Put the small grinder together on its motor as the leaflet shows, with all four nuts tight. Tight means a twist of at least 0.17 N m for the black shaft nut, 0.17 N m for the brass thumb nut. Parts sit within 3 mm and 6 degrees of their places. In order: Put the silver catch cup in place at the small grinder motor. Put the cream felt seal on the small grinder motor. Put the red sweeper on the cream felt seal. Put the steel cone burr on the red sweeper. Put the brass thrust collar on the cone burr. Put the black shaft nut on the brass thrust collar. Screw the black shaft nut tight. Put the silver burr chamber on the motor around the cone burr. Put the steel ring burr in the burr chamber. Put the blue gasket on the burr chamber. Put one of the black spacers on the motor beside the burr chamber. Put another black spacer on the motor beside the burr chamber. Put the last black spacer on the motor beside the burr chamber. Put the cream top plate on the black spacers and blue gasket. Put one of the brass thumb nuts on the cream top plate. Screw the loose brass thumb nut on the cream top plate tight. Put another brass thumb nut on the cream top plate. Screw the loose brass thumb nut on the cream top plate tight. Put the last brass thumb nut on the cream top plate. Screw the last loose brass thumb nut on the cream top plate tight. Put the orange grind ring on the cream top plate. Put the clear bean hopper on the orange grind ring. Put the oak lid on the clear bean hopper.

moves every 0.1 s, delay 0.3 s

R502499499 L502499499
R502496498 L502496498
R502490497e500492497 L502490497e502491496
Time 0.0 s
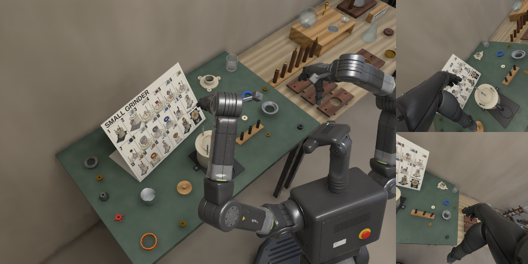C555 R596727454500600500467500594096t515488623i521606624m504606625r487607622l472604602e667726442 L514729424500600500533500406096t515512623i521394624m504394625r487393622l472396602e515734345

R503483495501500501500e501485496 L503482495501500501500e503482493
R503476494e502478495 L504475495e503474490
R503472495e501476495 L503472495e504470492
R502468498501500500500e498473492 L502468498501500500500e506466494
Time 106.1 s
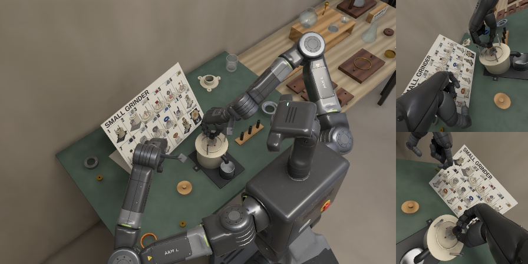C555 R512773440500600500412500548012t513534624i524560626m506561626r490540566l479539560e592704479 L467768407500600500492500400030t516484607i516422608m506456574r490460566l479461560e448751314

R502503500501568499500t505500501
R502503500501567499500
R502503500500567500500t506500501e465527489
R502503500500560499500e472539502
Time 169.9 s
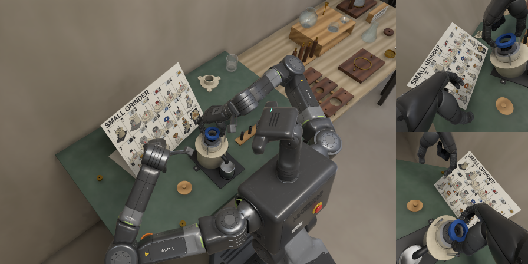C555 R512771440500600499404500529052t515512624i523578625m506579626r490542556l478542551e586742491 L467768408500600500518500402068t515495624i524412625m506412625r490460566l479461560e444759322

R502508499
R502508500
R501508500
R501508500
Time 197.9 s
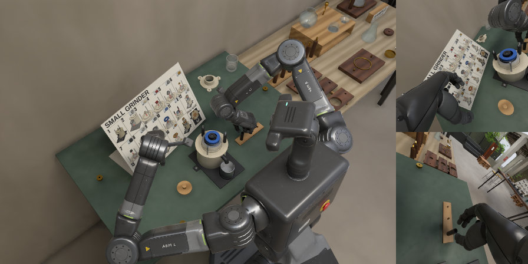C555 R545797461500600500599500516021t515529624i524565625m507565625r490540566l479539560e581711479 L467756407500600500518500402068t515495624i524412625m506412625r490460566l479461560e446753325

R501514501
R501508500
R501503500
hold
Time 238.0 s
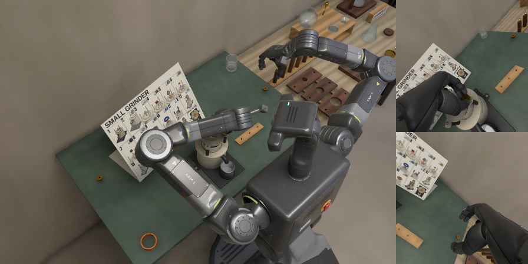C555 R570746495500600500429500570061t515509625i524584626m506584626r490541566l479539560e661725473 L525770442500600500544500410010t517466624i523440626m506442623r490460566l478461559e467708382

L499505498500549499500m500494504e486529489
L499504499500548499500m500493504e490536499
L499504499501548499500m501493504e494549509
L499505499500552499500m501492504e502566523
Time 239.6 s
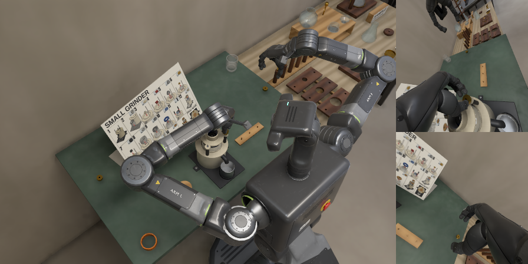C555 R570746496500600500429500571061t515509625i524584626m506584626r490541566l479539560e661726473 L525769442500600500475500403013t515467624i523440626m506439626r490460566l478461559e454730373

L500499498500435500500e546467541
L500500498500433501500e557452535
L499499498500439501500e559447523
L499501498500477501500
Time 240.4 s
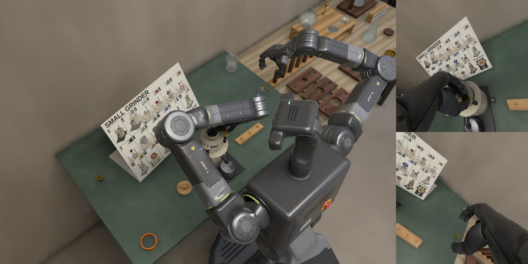C555 R570746496500600500429500571061t515509625i524584626m506584626r490541566l479539560e661725473 L525769443500600500590500457012t515467624i523440626m506439626r490460566l478461559e481702392

L500503499500561500500e461530463
L500503499500558500500t497500500
L500503499501552499500t496500501
L500503499501549499500
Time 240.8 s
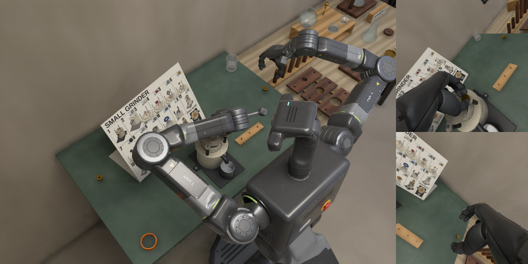C555 R570746495500600500429500570061t515509625i524584626m506584626r490541566l479539560e661725473 L525770442500600499524499403012t517467624i523440626m506440625r490460566l478461559e465710380

L499503500500548499500t496500500
L499503500500549499500e492541504
L499503500500549499500e498558517
L499503500500554499500e506564527
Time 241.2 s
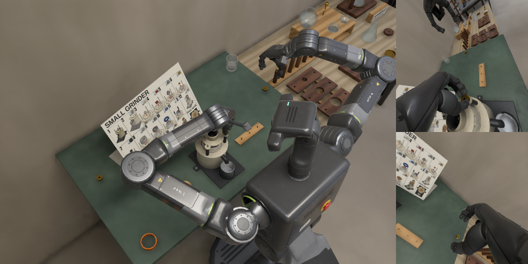C555 R570746495500600500429500571061t515509625i524584626m506584626r490541566l479539560e661726473 L526770442499600500456499410012t516467625i523440626m506439625r490460566l478461559e455720370

L498503500500554499500t496499500
L499500500500522499500
L499496501500479499500
L499495500501451499500
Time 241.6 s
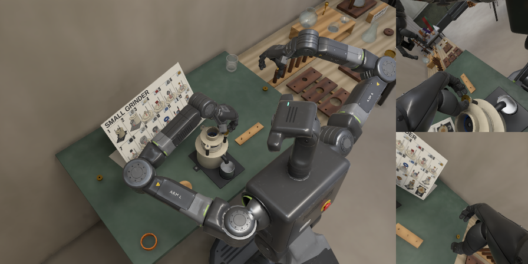C555 R570746495500600500429500571061t515509625i524584626m506584626r490541566l479539560e661726473 L526770442499600500410499457013t516467624i523440626m506439625r490460566l478461559e454738375

L499496499501446499500
L500498498501447499500t502500500
L500498499501448500500t503500500e503465497
L500498499501449500500
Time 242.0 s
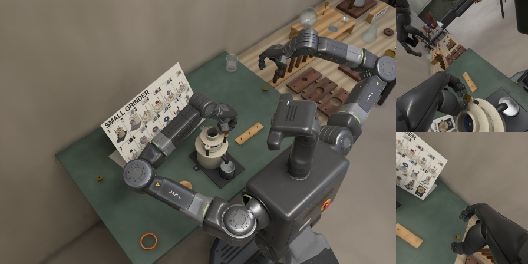C555 R570746496500600500429500571061t515509625i524584626m506584626r490541566l479539560e661726473 L525769442499600499424499435012t512466625i523440626m506439625r490460566l478461559e454739375

L500498499500446500500
L500499499500443499500e524469529
L499499499500439500500
L499499499500437500500e542472542
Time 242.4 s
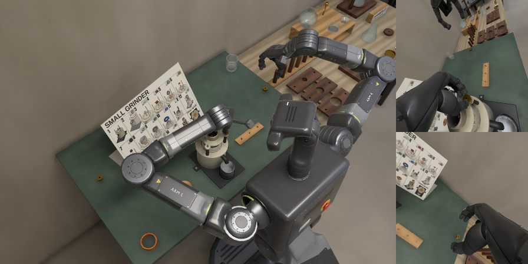C555 R570746496500600500429500571061t515509625i524584626m506584626r490541566l479539560e661726473 L525769442499600500474500403012t514466625i523440626m506439625r490460566l478461559e454727373

L499499499500435501500e550463539
L499499498500433501500e561448530
L499500498500454501500e549452514
L500505498500500501500
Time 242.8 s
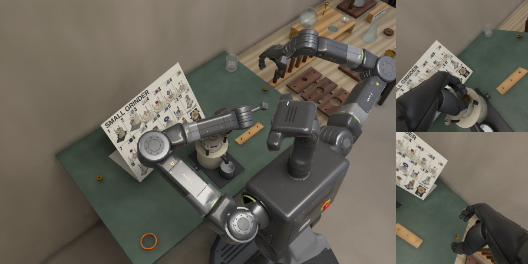C555 R570746496500600500429500571061t515509625i524584626m506584626r490541566l479539560e661726473 L525769442501600500559499419012t515466625i523440626m506439625r490460566l478461559e466716385

L500507499499543500500
L499505498499563499500
L499504498499565499500
L500504498500562500500t498501500
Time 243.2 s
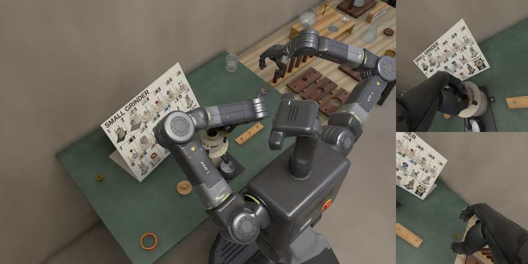C555 R571746496500600500429500571061t515509625i524584626m506584626r490541566l479539560e661725473 L525770443500600501588501452012t515466625i523440626m506439625r490460566l478461559e481701391

L500504499500559500500
L500504499500555500500t497502500e472529472
L499503499500551500500t497502500
L499503499501549499500t496502500
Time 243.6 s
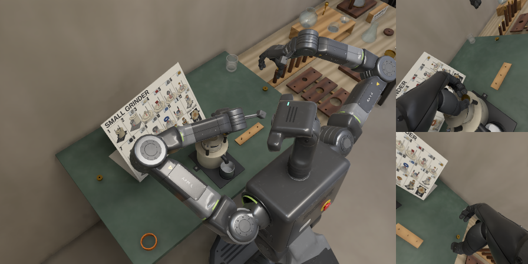C555 R570746495500600500429500571061t515509625i524584626m506584626r490541566l479539560e661725473 L525770442500600500515500401011t517466624i523440626m506440625r490460566l478461559e463710378

L499503500501548499500
L499503500500548499500e493551510
L499503500500551500500e501567524
L498503500500557499500
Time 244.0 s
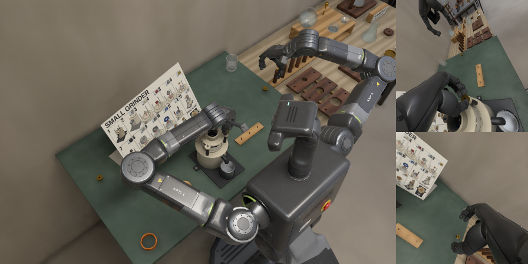C555 R570746495500600500429500571061t515509625i524584626m506584626r490541566l479539560e661725473 L526770442499600500449499414012t516467624i523440626m506440625r490460566l478461559e455720369

L498503500500551498500t496500501
L499503500500532498500
hold
hold
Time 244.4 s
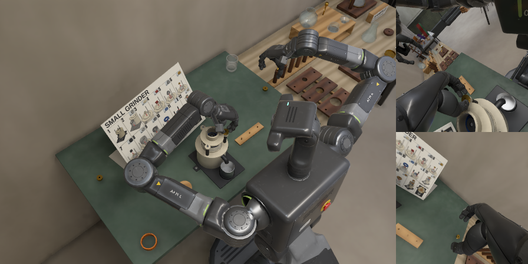C555 R570746495500600500429500571061t515509625i524584626m506584626r490541566l479539560e661726473 L525770442499600500406499466013t516467624i523440626m506439625r490460566l478461559e455739377

hold
L500501500500479500500t497500500
L500497501500457500500e487483476
L499496500500446499500
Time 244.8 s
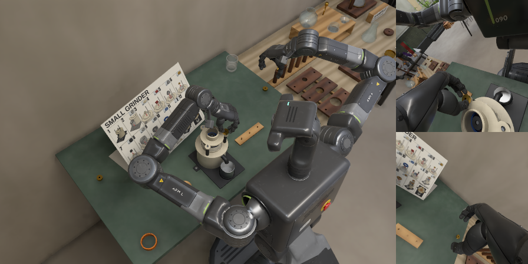C555 R570746495500600500429500571061t515509625i524584626m506584626r490541566l479539560e661726473 L525770442500600500401500484012t514467625i523440626m506439625r490460566l478461559e457743381

L499496499501447499500t499500500e491469477
L499498498501448499500t502500500
L500498499501448499500t503500500
L500498499501449499500e511465506
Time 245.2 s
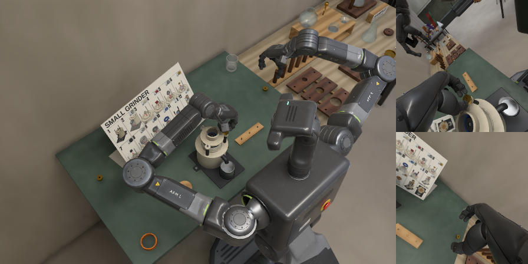C555 R570746496500600500429500571061t515509625i524584626m506584626r490541566l479539560e661725473 L525769442499600499418499443012t512467625i523440626m506439625r490460566l478461559e454737375

L500499500500448500500
L499499499500443500500
L499499499500440500500e533470536
L499499499501437500500
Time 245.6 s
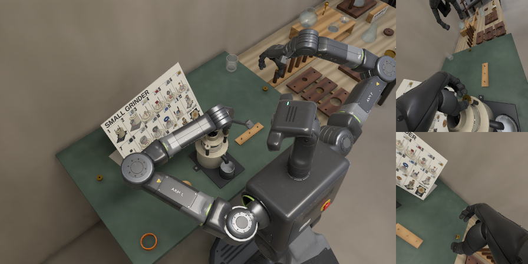C555 R570746496500600500429500571061t515509625i524584626m506584626r490541566l479539560e661726473 L525769442500600500481500402012t515467625i523440626m506439625r490460566l478461559e454725372

L499499499500434500500e549470541
L500499498500433500500e557462534
L499500497500451501500e549463520
L500504498500497501500
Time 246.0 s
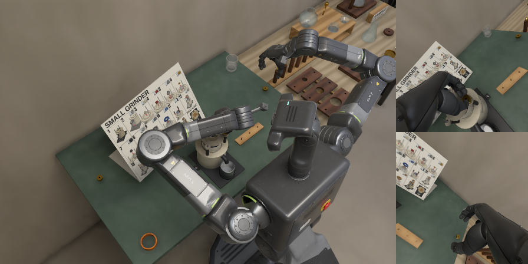C555 R570746496500600500429500571061t515509625i524584626m506584626r490541566l479539560e661725473 L525769442501600500558500418012t515467625i523440626m506439625r490460566l478461559e466713384

L499506498499540500500
L499505498499562500500
L500504498499565500500
L500504499499562500500
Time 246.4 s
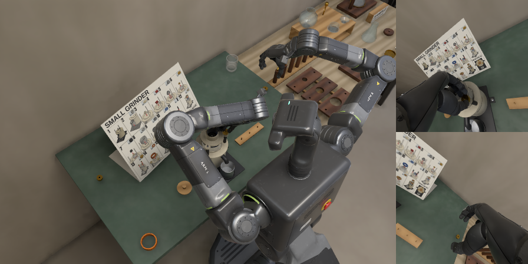C555 R570746496500600500429500571061t515509625i524584626m506584626r490541566l479539560e661725473 L525770443500600501588501453012t515467625i523440626m506439626r490460566l478461559e481701392

L500504499499560500500
L500504499500556500500t497500500e470530470
L500504499500551499500t497500499
L500504499500549499500t496500499
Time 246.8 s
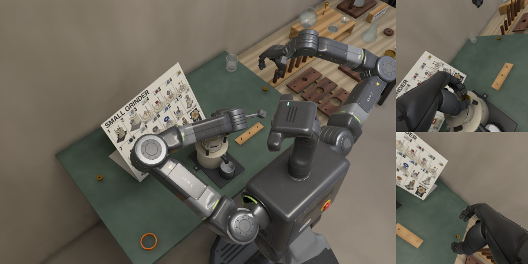C555 R570746495500600500429500571061t515509625i524584626m506584626r490541566l479539560e661725473 L525770442500600500516500401012t517467625i523440626m506440625r490460566l478461559e464710378

L499504499500548499500
L499503500500547499500e493549509
L499503500500551499500m501498502e501567523
L499503499500556499500t497499500e511567533
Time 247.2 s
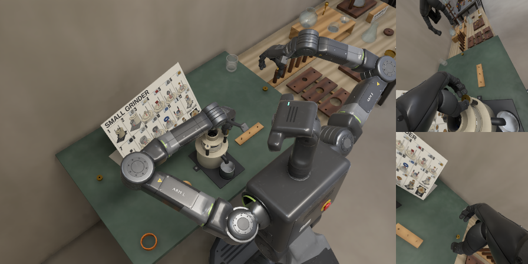C555 R570746495500600500429500571061t515509625i524584626m506584626r490541566l479539560e661725473 L526770442499600500450499413012t516467624i523440626m506440625r490460566l478461559e455720370

L499502499500544499500m500499500
L499499500500504499500m500501499
L499496500500466499500
L499495499500448499500
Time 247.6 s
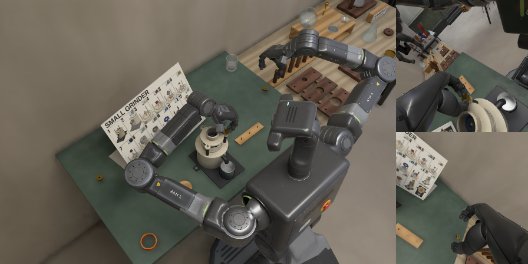C555 R570746495500600500429500571061t515509625i524584626m506584626r490541566l479539560e661726473 L525770442499600500407499464013t516467624i523440626m507439626r490460566l478461559e455741377

L500496498501446499500
L500498499501447499500t501500501
L500499500501448499500t502500501e505466501
L500499500500447499500t502500500
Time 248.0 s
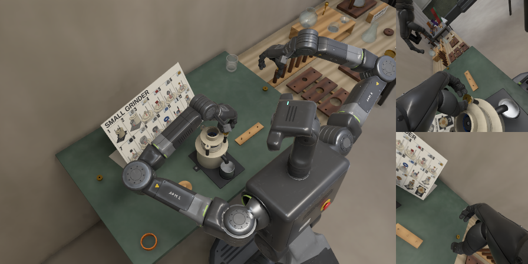C555 R570746496500600500429500571061t515509625i524584626m506584626r490541566l479539560e661726473 L525769442499600500428499431012t513466624i523440626m507440625r490460566l478461559e454740374

L500499499500445500500
L499499499500442500500
L499499499500439500500e536472541
L499498499500436500500e546460539
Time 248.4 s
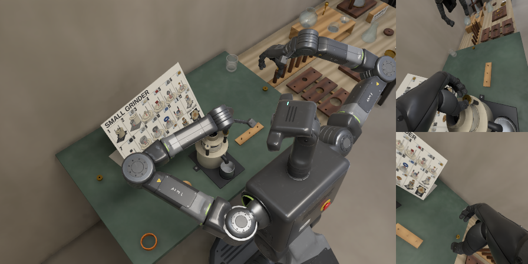C555 R570746496500600500429500571061t515509625i524584626m506584626r490541566l479539560e661726473 L525769442500600500490500400012t514466624i523440626m507440625r490460566l478461559e455728374

L500499498500433501500e557444533
L499499497500436501500e563442524
L499501498500472501500e534463506
L500505499499520500500
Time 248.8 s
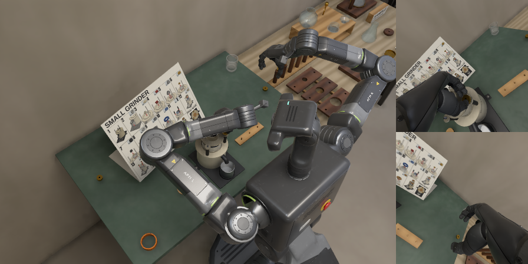C555 R570746496500600500429500571061t515509625i524584626m506584626r490541566l479539560e661725473 L525769442501600500566499425012t515466624i523440626m507440625r490460566l478461559e467716387

L499506498499554500500
L499505498499566499500m500499501
L500505498499565500500m500497502
L501505499499562500500
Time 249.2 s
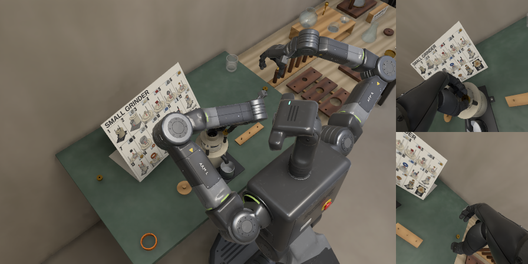C555 R570746496500600500429500571061t515509625i524584626m506584626r490541566l479539560e661725473 L525770443500600500579501438011t515466624i523440626m506441624r490460566l478461559e480701390

L501504499500557500500m500496503
L500504499500553499500t497501501m500495503e474530474
L500504499500550499500e482528484
L499505499500548499500m500494504e487530492
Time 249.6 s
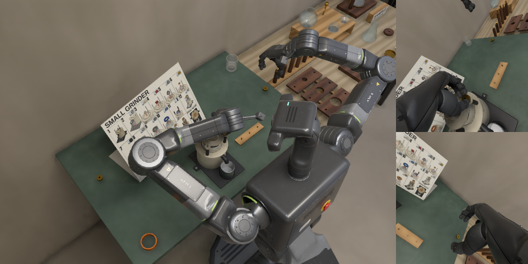C555 R570746495500600500429500571061t515509625i524584626m506584626r490541566l479539560e661726473 L525770442499600499507499400010t516466624i523440626m506442623r490460566l478461559e462711377

L499505499500548499500m500494504e491541503
L499505500500548499500t498502500m500493504e496558515
L499505500500554499500m501492504e506571529
L499505499499557499500t497502500m501491504e515558535
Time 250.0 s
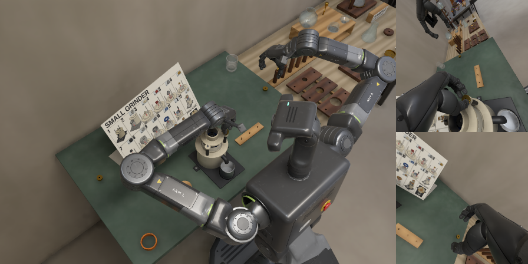C555 R570746495500600500429500571061t515509625i524584626m506584626r490541566l479539560e661726473 L526770442499600500444499417010t516466625i523440626m506442624r490460566l478461559e454721370

L499502500500526499500m501490504
L499498500500483500500m501489504
L499497500500453500500
L499497498500445499500m500501499
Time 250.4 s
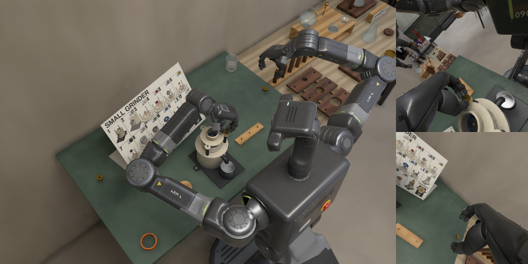C555 R570746495500600500429500571061t515509625i524584626m506584626r490541566l479539560e661726473 L526770442499600500404500471010t515466624i523440626m506443624r490460566l478461559e456742378

L500497498501447499500t501500500m499506498
L500498499501448499500t502499500m499506498e502466496
L500498500501448499500
L500499499500446500500
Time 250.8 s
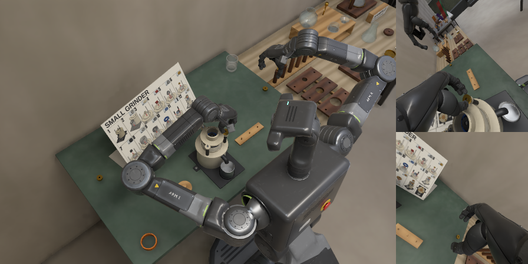C555 R570746495500600500429500571061t515509625i524584626m506584626r490541566l479539560e661725473 L525769442499600500435499424016t513468625i523440626m507435627r490460566l478461559e453738374

L499499499500443500500
L499499499500439500500e532470538
L499499499500437500500e540470541
L500499498500434500500e552453537
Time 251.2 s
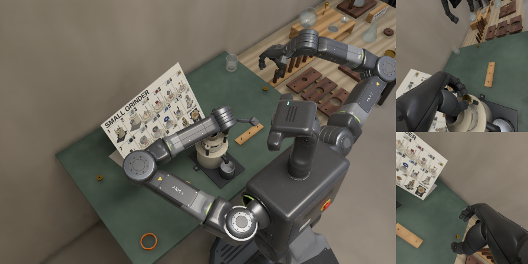C555 R570746496500600500429500571061t515509625i524584626m506584626r490541566l479539560e661726473 L525769442500600499499499400013t515467625i523440626m506439626r490460566l478461559e456727375

L499499498500434501500e562441528
L499499498500451501500e551449515
L499503498500497501500
L499507498499539500500
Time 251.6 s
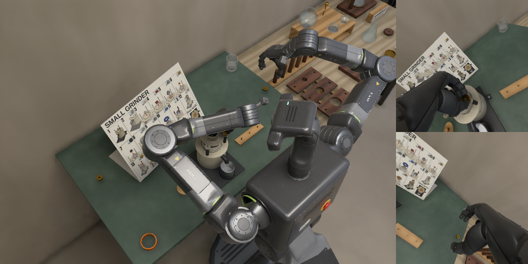C555 R570746496500600500429500571061t515509625i524584626m506584626r490541566l479539560e661725473 L525769442501600500574499433013t515467625i523440626m506439626r490460566l478461559e470714389

L498505498499561500500
L499503498499565500500
L500503499500563500500
L500503499500559500500m501501500e463531465
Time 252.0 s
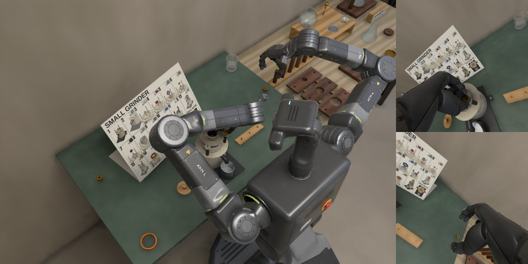C555 R570746495500600500429500571061t515509625i524584626m506584626r490541566l479539560e661725473 L525770442500600500571500430013t516467625i523440626m506439625r490460566l478461559e477703389

L500503499500555500500t497499499
L499503500500551499500
L499503500500548499500t497499499i501500499m500501499
L499503500500548499500t497499500
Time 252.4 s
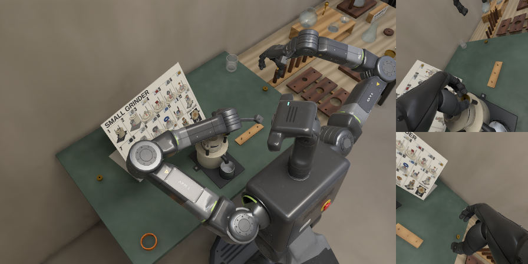C555 R570746495500600500429500571061t515509625i524584626m506584626r490541566l479539560e661725473 L525770442499600499497499400013t517467625i523440626m506439626r490460566l478461559e460713375

L500503500501548499500e494547509
L500502500500550499500t499497499i499501500m500502499e500565521
L499503499500556499500t500493498i499503500m499504499r500500498l501500498e511567533
L499503500500553499500t500492498r500500497
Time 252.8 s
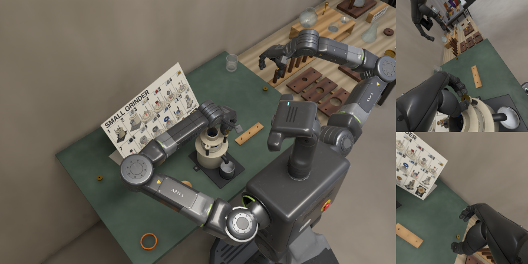C555 R570746495500600500429500571061t515509625i524584626m506584626r490541566l479539560e661726473 L525770442499600499437499422013t516468624i524440625m507440625r490460566l478461559e454723370

L500503500500534498500t499492498i499503499l501500497
L500503500500514499500t498492498i499503499m500504498r500500497
L500503499t498491497i499504498m500504498r500500497l500500498
Ll500500498
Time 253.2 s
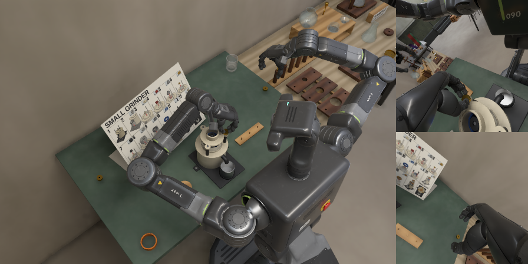C555 R570746496500600500429500571061t515509625i524584626m506584626r490541566l479539560e661726473 L525770442499600500402499478009t518465623i523441625m506441625r490460564l479461558e457744380

L500503499500499499500t498493497i500502499r500500497l501499498
L500500500499482500500t498492498l501499498
L500496500500460500500t498490497i500502500m500505498r500499497l500499498e487485478
L500495500500447500500t499488497i500502500m500506498l500500498e485471472
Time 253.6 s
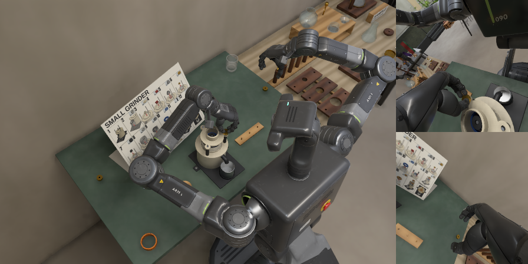C555 R570746495500600500429500571061t515509625i524584626m506584626r490541566l479539560e661726473 L525770442499600501401500484008t518465623i523443624m506441625r490460561l479461555e458745382

L500495499501446499500t500491497i500501500m500504498r500499498l500499498
L500496499501448499500t500494498i499500500m500503499
L500497499501448499500t501497499i500499500m500502499r500499499l500499499e502468495
L500497499501449499500t501499499i500498500m500501499r500498500
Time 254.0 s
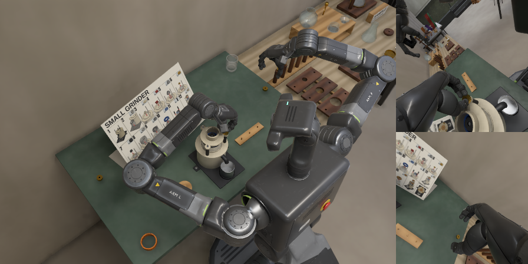C555 R570746496500600500429500571061t515509625i524584626m506584626r490541566l479539560e661726473 L525770442499600499422498438007t515465624i523444624m506441625r490460558l479460552e454740375

L500499499500447500500t500506502i501496501m500496501r500501508l501502507e515466516
L499499499500444500500
L499499499500440500500
L499499499500436500500l500500503e541473543
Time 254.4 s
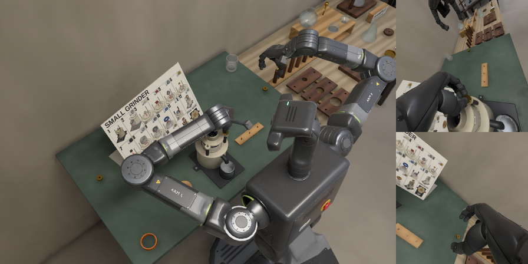C555 R570746496500600500429500571061t515509625i524584626m506584626r490541566l479539560e661726473 L525769442500600500479500402004t516462622i523443624m506443624r490458557l478459551e454727372

L499499499500434501500r500500502e550464541
L499499498500434501500r500500501e558454533
L499500498500447501500e553453519
L500504498500491501500
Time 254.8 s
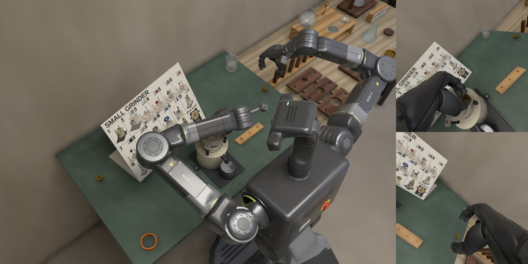C555 R570746496500600500429500571061t515509625i524584626m506584626r490541566l479539560e661726473 L525769442501600500547499412011t515466624i524440625m506440625r490460565l479461559e465716384

L500506498499536500500
L498505498499561500500
L499504498499566500500
L500503498500563500500t497501501e455528461
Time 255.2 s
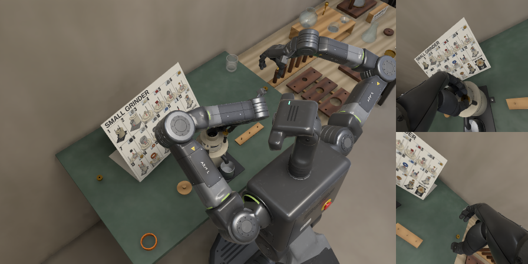C555 R571746496500600500429500571061t515509625i524584626m506584626r490541566l479539560e661725473 L525770443499600501585501448012t516466624i524440625m506439625r490460566l479461560e481701392

L500503499500560500500
L500503499500556500500t495501501
L499503499500551500500
L498504500500548499500t495502500m500501501
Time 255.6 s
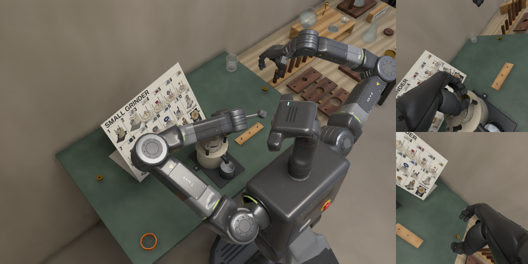C555 R570746495500600500429500571061t515509625i524584626m506584626r490541566l479539560e661725473 L525770442500600500518500402011t518466624i524440625m506439625r490460566l479461560e464709378

L498504500500548499500
L498504500500548499500e493546508
L498503500500550499500e499563520
L498504500500555499500t496501500e509562531
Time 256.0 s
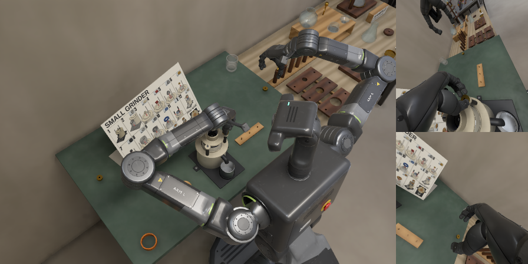C555 R570746495500600500429500571061t515509625i524584626m506584626r490541566l479539560e661725473 L526770442499600499452499412011t516466625i524440625m506440626r490460566l479461560e455719370

L498503500500547499500t495501500
L499499501500509499500m501500499
L499496501500469499500
L499496499501449500500m500500499
